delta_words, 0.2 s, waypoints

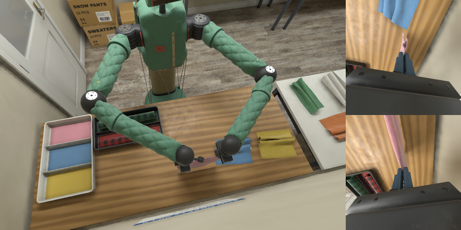R 57 1002 177, 0 100 0, 21 0 -98, 4. L 267 1001 224, 0 100 0, 22 0 -98, 4. Base. Camera 1272, 1 90 43, 100 -1 0

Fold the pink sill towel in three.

R right 0 tipaway 0 open 1 L right 0 tipaway 0 open 1 B500500500
